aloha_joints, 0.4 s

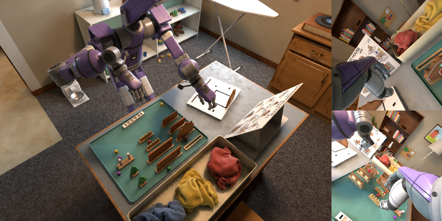R joints 115 71 -61 124 -99 83 -142, 465 -236 1092, 0 0 -100, 97 26 0, 41, tips 15 19 124, 21 75 126, 4 75 126, -13 75 122. L joints 89 -1 -34 72 -3 -102 28, 662 73 985, -2 26 -96, -99 -14 -1, 31, tips 15 -24 124, 24 -70 126, 6 -70 126, -10 -40 66. Torso joints 405. Base. Camera 1129 -558 1816, -52 39 -76, 61 79 -1
[1.559, -0.020, -0.587, 1.260, -0.047, -1.781, 0.484, 0.32, 0.015, -0.024, 0.124, 0.024, -0.070, 0.126, 0.006, -0.070, 0.126, -0.010, -0.040, 0.066, 2.010, 1.245, -1.068, 2.171, -1.722, 1.441, -2.486, 0.42, 0.015, 0.019, 0.124, 0.021, 0.075, 0.126, 0.004, 0.075, 0.126, -0.013, 0.075, 0.122, 0.405, 0.000, 0.000, 0.000]

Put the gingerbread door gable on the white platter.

[1.627, -0.033, -0.683, 1.251, 0.204, -1.713, 0.680, 0.32, 0.015, -0.024, 0.124, 0.023, -0.069, 0.126, 0.006, -0.069, 0.125, -0.010, -0.041, 0.066, 2.011, 1.245, -1.067, 2.170, -1.721, 1.442, -2.487, 0.42, 0.015, 0.019, 0.124, 0.021, 0.075, 0.126, 0.004, 0.074, 0.126, -0.013, 0.075, 0.122, 0.404, 0.000, 0.000, 0.000]
